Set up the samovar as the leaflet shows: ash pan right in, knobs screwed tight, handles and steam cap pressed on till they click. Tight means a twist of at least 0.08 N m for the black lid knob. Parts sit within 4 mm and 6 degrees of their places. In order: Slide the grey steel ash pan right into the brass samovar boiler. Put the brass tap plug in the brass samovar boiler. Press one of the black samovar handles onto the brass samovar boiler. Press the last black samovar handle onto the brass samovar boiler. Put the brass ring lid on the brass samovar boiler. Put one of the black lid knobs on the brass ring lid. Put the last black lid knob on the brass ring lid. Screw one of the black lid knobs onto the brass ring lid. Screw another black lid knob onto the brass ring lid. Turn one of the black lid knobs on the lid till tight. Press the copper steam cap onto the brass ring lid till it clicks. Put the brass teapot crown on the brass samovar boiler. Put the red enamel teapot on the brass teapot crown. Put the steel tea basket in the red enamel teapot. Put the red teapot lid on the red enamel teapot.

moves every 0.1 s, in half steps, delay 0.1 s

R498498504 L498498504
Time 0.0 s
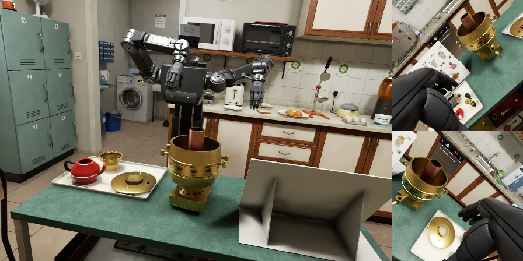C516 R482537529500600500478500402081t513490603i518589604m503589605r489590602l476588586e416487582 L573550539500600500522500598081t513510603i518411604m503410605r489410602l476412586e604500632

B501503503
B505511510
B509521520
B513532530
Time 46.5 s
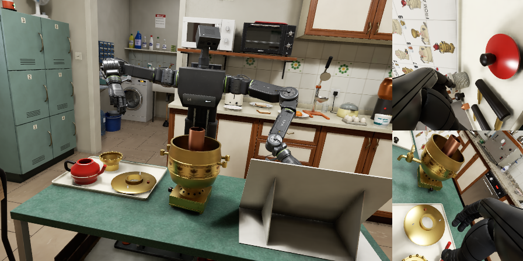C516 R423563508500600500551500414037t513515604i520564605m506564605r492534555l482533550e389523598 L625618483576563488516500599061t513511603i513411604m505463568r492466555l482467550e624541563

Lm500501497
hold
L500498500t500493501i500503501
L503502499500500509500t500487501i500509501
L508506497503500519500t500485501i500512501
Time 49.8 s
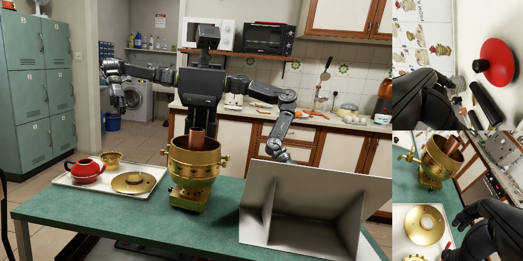C516 R423563507500600500551500414037t513515604i520564605m506564605r492534555l482533550e389523598 L624621481576563487517500599059t513509604i513412604m505463562r492466556l482467550e622544561

L498516505500504500500
L495534506500508500500
L496544505500508500500
L499542502t500494501i500503501
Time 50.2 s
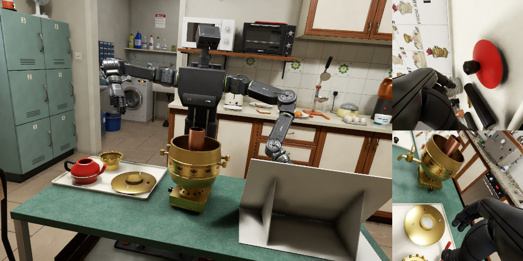C516 R423563508500600500551500414037t513515604i520564605m506564605r492534555l482533550e389523598 L624625481576563485520500598059t513509604i513412604m505463562r492466556l482467550e622545560

L502530501500502500500t500492501i500508501
L499518502i500510501
Lt499500500i500505500
Lt500492502i500505502r500500499
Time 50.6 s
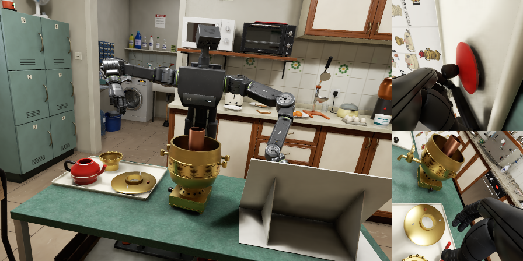C516 R423563507500600500551500414037t513515604i520564605m506564605r492534555l482533550e389523598 L624630481576563484521500598051t512504604i512418605m505463562r492466556l482467550e620548559

Lt501483502i501514503m500500497r500500497l500500498
L501498503t502475501i501522502
L502488501t502477501i501523502
L503476499m500500497r500500498l501500498
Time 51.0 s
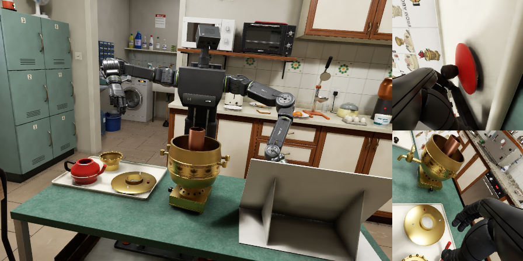C516 R423563508500600500551500414037t513515604i520564605m506564605r492534555l482533550e389523598 L623630481576563483521500598049t512502605i512418606m505463560r492466553l482467548e620548559

L503458499r500500498
L504448502m500500497r500500498l501500498e514472508
L502448501
L503458503m500500497r500500498l500500498
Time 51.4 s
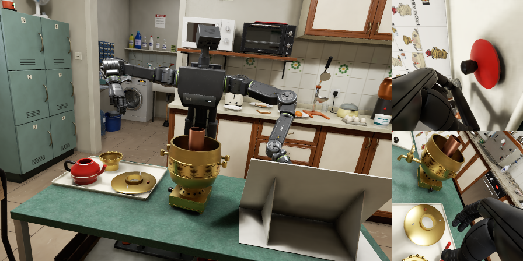C516 R423563507500600500551500414037t513515604i520564605m506564605r492534555l482533550e389523598 L624623481576563483521500598049t513502605i512418606m505463557r492466551l483467546e622545561

L501474503
hold
Lt500478500m500499498r500499498l500499499
hold
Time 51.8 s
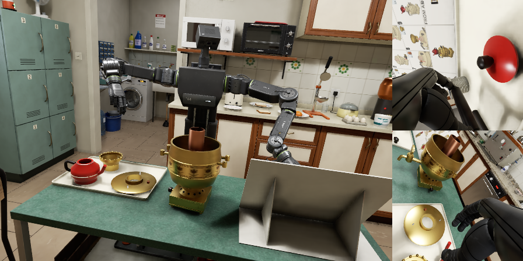C516 R423563507500600500551500414037t513515604i520564605m506564605r492534555l482533550e389523598 L624619481576563484521500598049t513502605i512418606m505463553r492466549l482466544e624542562

hold
L499488502
L497474501t500478501r500499499l500499499
L495444502501500503500
L489418504501500507500
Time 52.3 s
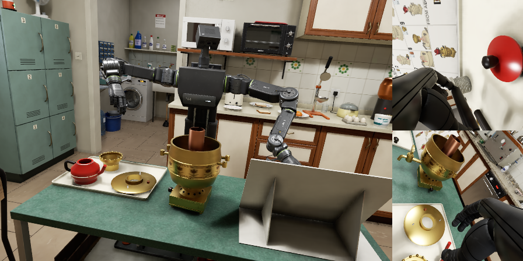C516 R423563507500600500551500414037t513515604i520564605m506564605r492534555l482533550e389523598 L624617481576563483521500598049t513502605i512419606m505462553r492465548l482465543e625542563

L482392505501502512500
L474378508502502516500
Re502500496 L466372511502502521500e526460540
L457372513503504523500
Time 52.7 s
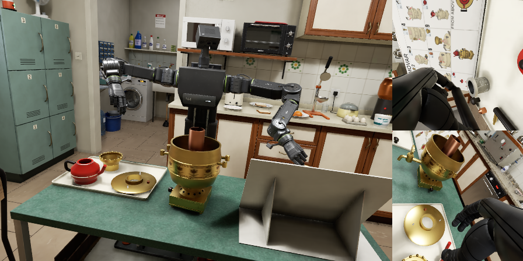C516 R423563508500600500551500414037t513515604i520564605m506564605r492534555l482533550e389523598 L620599482571569483522500597049t513503605i512419606m505462553r492465547l482465543e629536569

L450374513502504525500
L444378512502504525500
L443392510503504523500
L444410508501504522500
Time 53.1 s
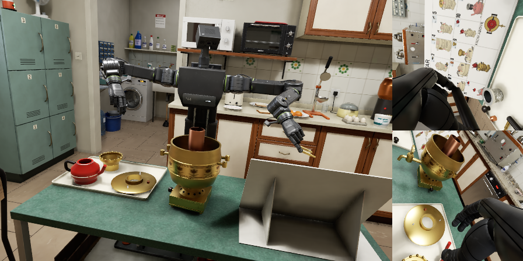C516 R423563508500600500551500414037t513515604i520564605m506564605r492534555l482533550e389523598 L611577484559579483525503597049t513503605i512419606m505462553r492465547l482465543e633531575

L454436506501504518500
L467458505
L483478503499502506500
L492490503
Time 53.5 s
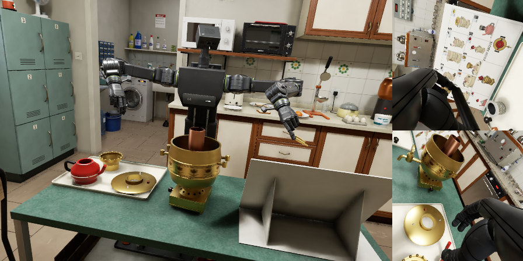C516 R423563507500600500551500414037t513515604i520564605m506564605r492534555l482533550e389523598 L604567484551584482526505596049t513503605i512419606m505462553r492465547l482465543e633528575

hold
L501498503500500500500
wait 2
B506503500
B517508500
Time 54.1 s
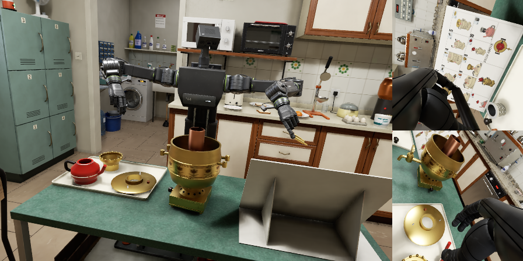C516 R423563507500600500551500414037t513515604i520564605m506564605r492534555l482533550e389523598 L603566484550584482527505596049t513503605i512419606m505462553r492465547l482465543e633528575

L501502498 B530513501
B540518501
B548522502
B552524502
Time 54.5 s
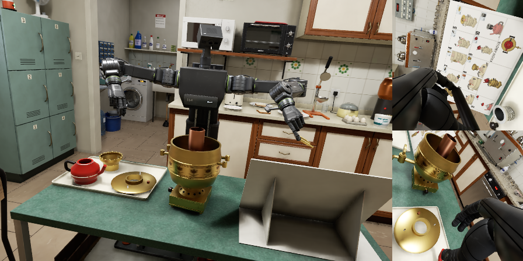C516 R426563496500600500552500414037t513515604i520564605m506564605r492534555l482533550e393523586 L606566474550584481526505596049t513503605i512419606m505462553r492465547l482465543e636528564

B552523502
B548522501
B542519501
B533515501
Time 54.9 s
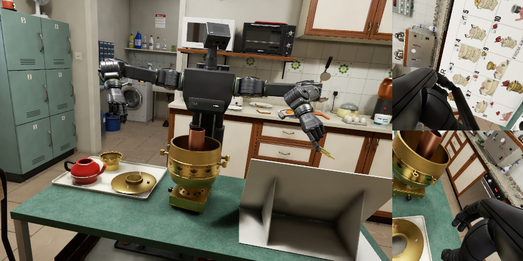C516 R434564472500600501552501415037t513515604i520564605m506564605r492534555l482533550e399523563 L614567450550585482526505596049t513503605i512419606m505462553r492465547l482465543e643528542

B522510501
Lt500477501i502520502r499499500
hold
hold
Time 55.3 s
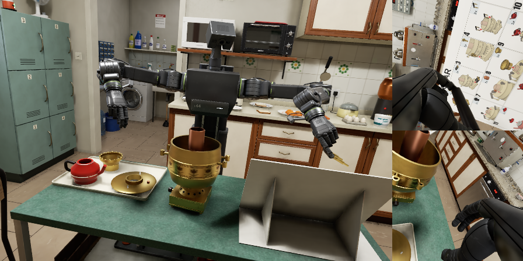C516 R437564461500600501552501415037t513515604i520564605m506564605r492534555l482533550e402523553 L618567440550585482526505597049t512503605i513419606m505462553r492464547l482465543e646528532

hold
hold
hold
L500500500
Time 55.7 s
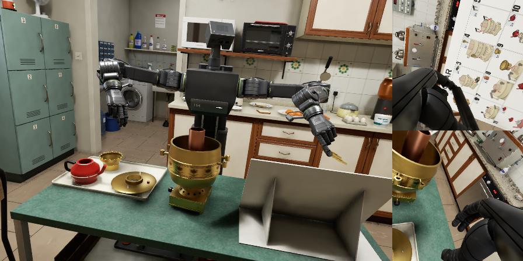C516 R436563463500600500552500415037t513515604i520564605m506564605r492534555l482533550e402523552 L617566441550584482526505596049t512502605i514418606m505462553r491464547l482465543e646528532

hold
hold
Lt502478501i499521501
hold
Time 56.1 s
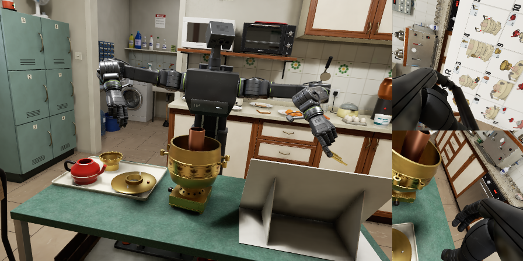C516 R437563462500600500552500415037t513515604i520564605m506564605r492534555l482533550e402523552 L617566441550584482526505597049t512502605i514418606m505462553r491464547l482465543e646528532

hold
L493492501499500502500
L482486501501500503500
L455486502503500508500
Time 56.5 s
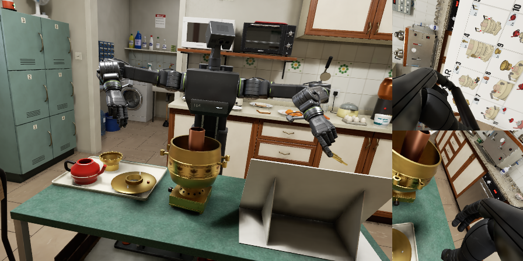C516 R437563462500600500552500415037t513515604i520564605m506564605r492534555l482533550e402523552 L617566441550585482526505597049t513502605i512419606m505462553r491464547l482465543e645528532

L429490503505500513500
L404484509507500518500
L389474514510500522500
L384466518511500525500e465470451
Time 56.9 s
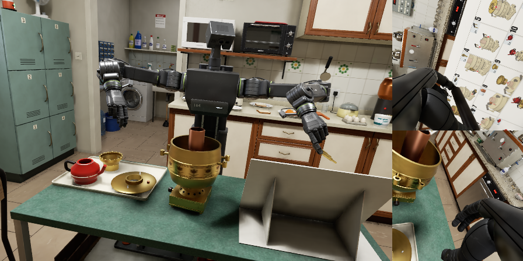C516 R437563462500600500552500415037t513515604i520564605m506564605r492534555l482533550e402523552 L606564441544588484525504597049t513502605i512419606m505462553r491464547l482465543e643526527

L384464520514500528500e460464452
L385460521516500529500e458452457
L387460522517500532500e455442463
L390454521517500532500e454442466
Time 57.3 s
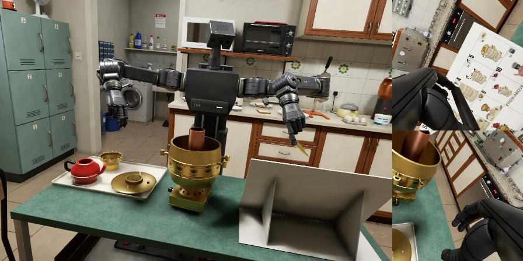C516 R437563462500600500552500415037t513515604i520564605m506564605r492534555l482533550e402522552 L585559444530595492525501597049t513502605i512419606m505462553r491464547l482465543e636520519

L392454522518500532500e453442472
L394454522518502532500e453452472
L394454521516502533500e455464473
L394452521513502534500e458476472
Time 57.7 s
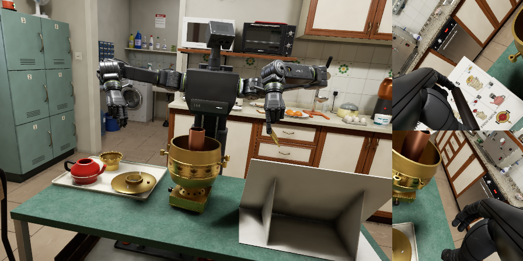C516 R437563462500600500552500415037t513515604i520564605m506564605r492534555l482533550e402523552 L565551448512599502525495597049t513502605i512419606m505462553r491464547l482465543e628510514

L393454518511502534500e458482472
L390456521507502534500e456486471
L387462522504502535500e456488471
L384464525502502534500e455498469
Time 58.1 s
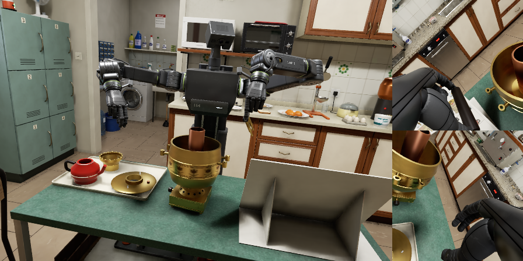C516 R437563462500600500552500415037t513515604i520564605m506564605r492534555l482533550e402523552 L545543452492599509528493596049t513502605i512419606m505462553r491464547l482465543e620506509

L382464524502502534500e450500469
L379468525502500534500e444500468
L377476524502500534500t500477501e440496469
L375490525501500531500
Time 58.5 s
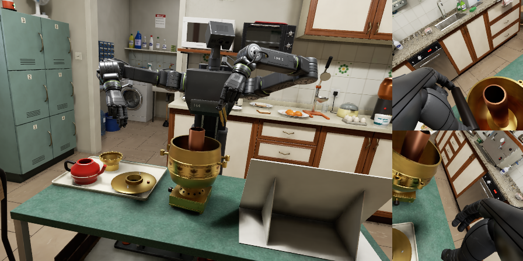C516 R436563462500600500552500415037t513515604i520564605m506564605r492534555l482533550e402523552 L526538455475596511530496595049t513502605i512419606m505462553r491464547l482465543e611505504

L375506525502500529500
L377530520503500528500
L383548511504500526500e423528466
L397574504504500521500e427538467
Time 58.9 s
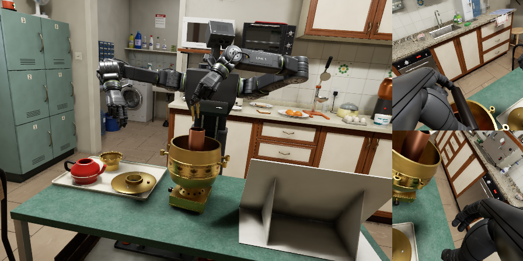C516 R436563462500600500552500415037t513515604i520564605m506564605r492534555l482533550e402522552 L500537460457589514530500595049t512502605i512419606m505462553r491464547l482465543e599505498

L414594501503500517500
L435600499
L455594497
L477576496
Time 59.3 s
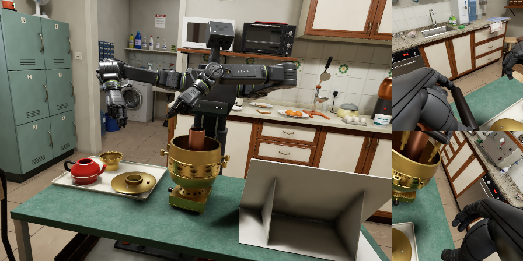C516 R436563462500600500552500415037t513515604i520564605m506564605r492534555l482533550e402523552 L483552460448584516530500595049t512502605i512419606m505462553r491464547l482465543e587513493

L493554497
L501530498
hold
hold
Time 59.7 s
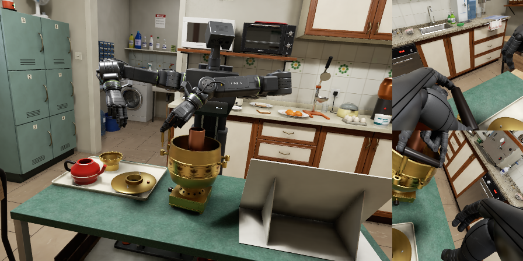C516 R436563462500600500552500415037t513515604i520564605m506564605r492534555l482533550e402523552 L480563459448584516530500595049t512502605i512419606m505462553r491464547l482465543e584519491

hold
hold
hold
L504498502e499494502
L506496501
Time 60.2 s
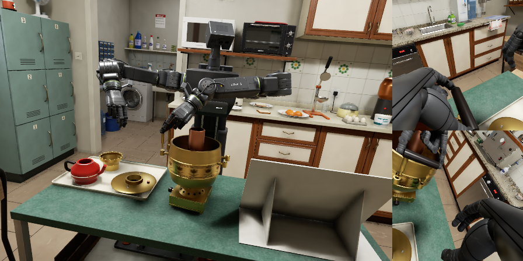C516 R436563462500600500552500415037t513515604i520564605m506564605r492534555l482533550e402523552 L480563459447584516530501595049t512502605i512419606m505462553r491464547l482465543e584519491

hold
hold
hold
L501502507499498502500
L500502511
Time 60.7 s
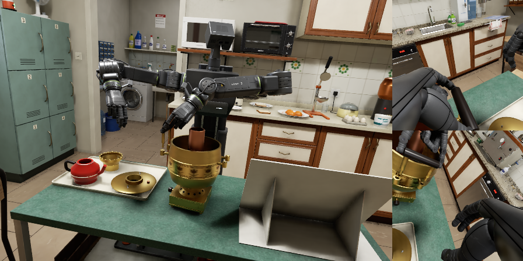C516 R436563462500600500552500415037t513515604i520564605m506564605r492534555l482533550e402523552 L480563459447584516530501595049t512502605i512419606m505462553r491464547l482465543e584518491

L500502511
L501502507
L501508503
L502516501
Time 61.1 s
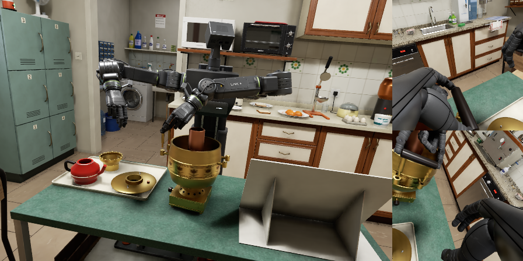C516 R436563462500600500552500415037t513515604i520564605m506564605r492534555l482533550e402523552 L480564460447583515529501596049t512502605i512419606m505462553r491464547l482465543e584519491

L502522501
L504524500
L504526502
L504526502
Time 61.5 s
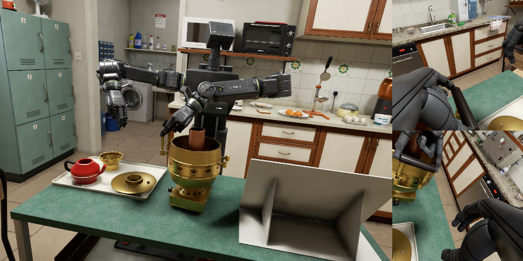C516 R436563462500600500552500415037t513515604i520564605m506564605r492534555l482533550e402523552 L480567460447583515529501596049t512502605i512419606m505462553r491464547l482465543e584521490

L504524502
L504520502
L503518503
L501514503
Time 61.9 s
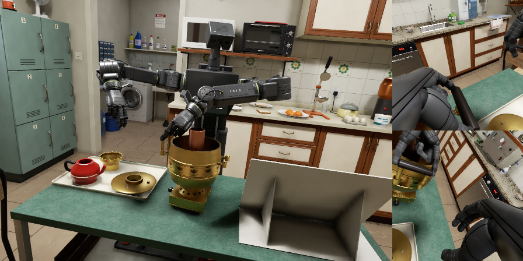C516 R436563463500600500552500415037t513515604i520564605m506564605r492534555l482533550e402523552 L480571460446583515529501596049t514502605i513419606m505462553r491464547l482465543e584524490

L499506502
L499498502t497478500
L499494502
L500490500e497488501
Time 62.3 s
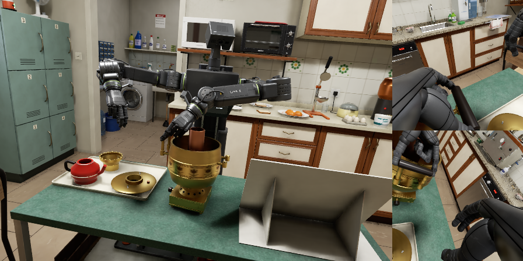C516 R436563462500600500552500415037t513515604i520564605m506564605r492534555l482533550e402523552 L480571460447583515529501596049t514502605i513419606m505462553r491464547l482465543e584524490

L502490501
hold
hold
hold
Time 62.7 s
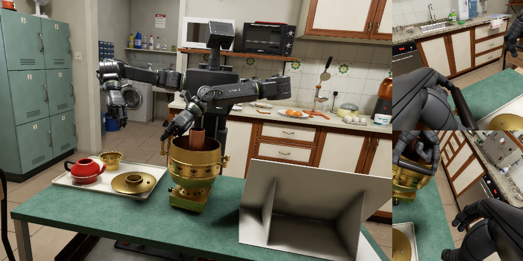C516 R436563462500600500552500415037t513515604i520564605m506564605r492534555l482533550e402523552 L480570460447583515529501596049t511502605i511419606m505462553r491464547l482465543e584523490

R505490504498498499500 L504496502t501489501i502510501
R507486508496496498500 L504500502t501500500i500500501
R519486515493492497500 Lt500501500i500499500
R533492524490486493500 Lt500501500i500499500
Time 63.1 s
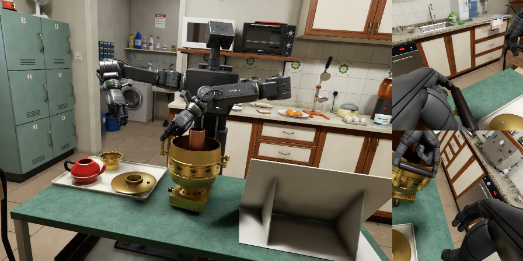C516 R437562463501600499553499415037t513515604i520564605m506564605r492534555l482533550e402523553 L480571460447583515529501596050t512504604i512419606m505462553r491464547l482465543e584523490

R546500534485478489500 Lt499501500i500499500
R554504542481472485500 Lt500501500i500498499
R555504544480470482500 L503496503t500505499i500495498m500501504r500502502l500501502
R557504545480470480500 L505488502i501494498m500500505r500501502l501502503
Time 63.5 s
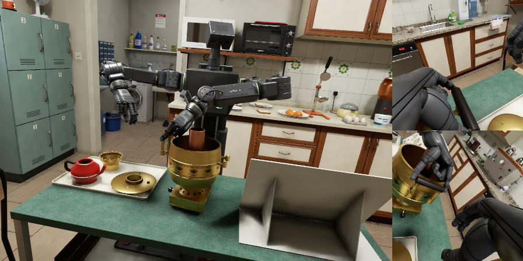C516 R445562468508599490564487424037t513515604i520564605m506564605r492534555l482533550e400525557 L480571460447583515529501596055t512506604i511416605m505462553r491464547l482465543e584523490

R556506541483470479500 L511476500t501503499i501496499m500500506r500502506l500501503
R557508539483470479500 L516462498m500500505
R554508535485472480500 L525438498m500501504r500500503l500500501
R550506531488476484500 L539420500t500498501i500502501m500501503r500500502l500500501e533454515
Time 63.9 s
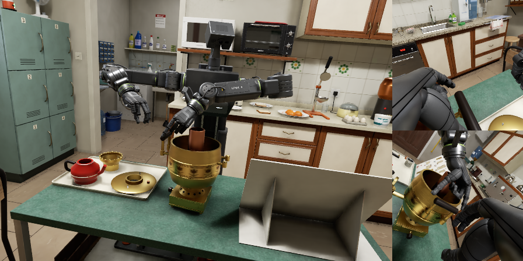C516 R455563475522596482574471439037t513515604i520564605m506564605r492534555l482533550e398529563 L482566460447583515529501596060t512510603i512411604m505463560r491466553l482466546e585521490

R538504523492482488500 L567416502498500495500t500500501i500501500m500500502l500500501
R527502514495488491500 L595424503496498489500r500500502l500500501
R515500507 L618438507495498487500l500500501
L629448512496498485500l500500501e597468543
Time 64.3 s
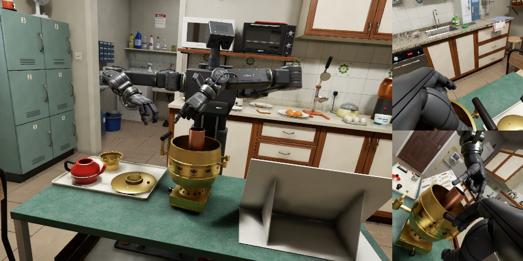C516 R461564478530593480577463448037t513515604i520564605m506564605r492534555l482533550e397532564 L491554459449585514528502596059t512510603i512414605m505463562r491466554l482466547e594513494

L631452511494498484500l500500501e598474550
R503498503 L629452510492496483500l500500501e594480555
L628454507491496485500e590492558
L629460510490494487500l501501502e589500562
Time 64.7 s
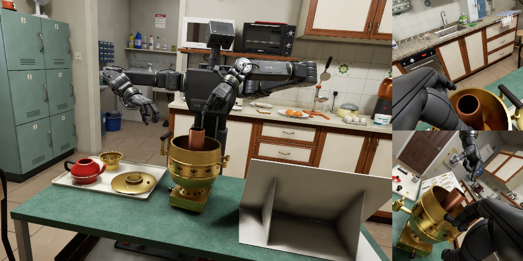C516 R462564478532593480577462449037t513515604i520564605m506564605r492534555l482533550e397532564 L516544461457590508526504596058t513510603i512415605m505463562r491466555l481466549e612508502

L630466512490496487500e589510566
L631476515490494487500l501500501e585518569
L631496517490496487500e584532573
L629520520489496486500e578544575
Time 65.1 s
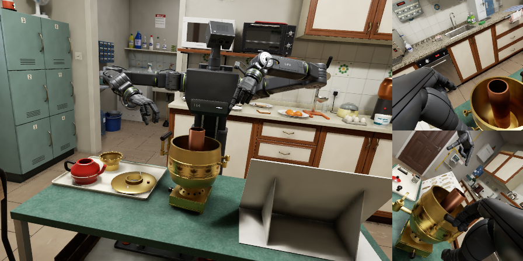C516 R462564478532593480577462449037t513515604i520564605m506564605r492534555l482533550e397532564 L539538462463593501523509597058t513510603i512415605m505463562r491466555l482467550e628509514

L614556525488496482500e569554570
L600584527489496480500e558558566
L592596524491496476500
L592592519492496474500
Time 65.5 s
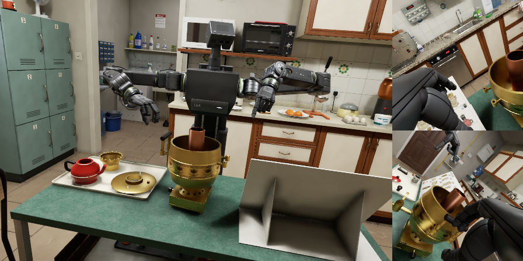C516 R462564478531593480577463449037t513515604i520564605m506564605r492534555l482533550e397532564 L559549466472596493522514597058t513510603i512415605m505463562r491466555l482467550e641518527

L595584518493496471500
L595576518497496468500
L595570518498496466500
L596568517498496464500
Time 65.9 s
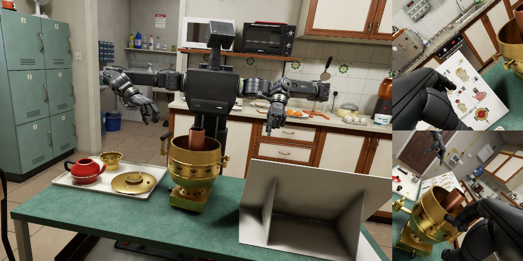C516 R462564478531593480577463449037t513515604i520564605m506564605r492534555l482533550e397532564 L574562468487598489522514596058t513510603i512415605m505463562r491466555l482467550e648528538

L595566514497496462500
L594564509498496460500
L594562509500496461500
L594560509500494461500
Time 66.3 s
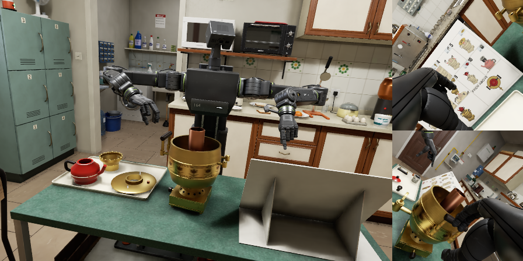C516 R462564478531593480577463449037t513515604i520564605m506564605r492534555l482533550e397532564 L594575470512598487523510597058t512510603i512415605m505463562r491466555l482467550e651533547

L595560512499494462500
L595562512499494462500e504522535
Re500496500 L599564514498494464500
L603566515500494465500e503520538
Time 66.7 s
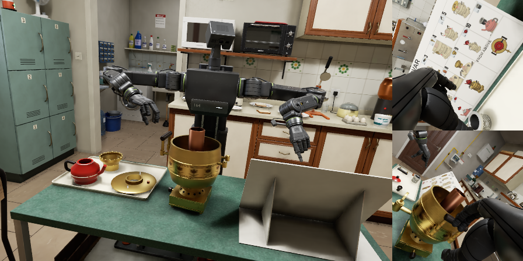C516 R462564478531593480577463449037t513515604i520564605m506564605r492534555l482533550e397532564 L611587472534593488521505598058t512510603i512415605m505463562r491466555l482467550e653537554

L604568513499494467500
L604572513498496471500
L604576512499496473500
L604580513497496477500e502492510
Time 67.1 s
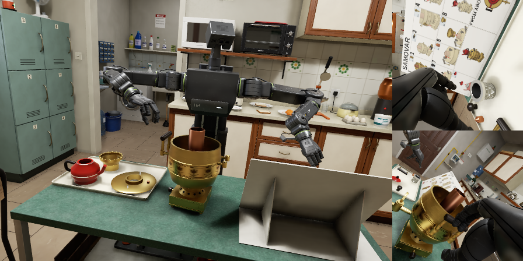C516 R462564478531593480577463449037t513515604i520564605m506564605r492534555l482533550e398531564 L628597473550586489519502598058t512510603i512415605m505463562r491466555l482467550e653540560

L587580511497498481500e500486489
L566578510498498486500e500486476
L537562506e499494469
L514544504
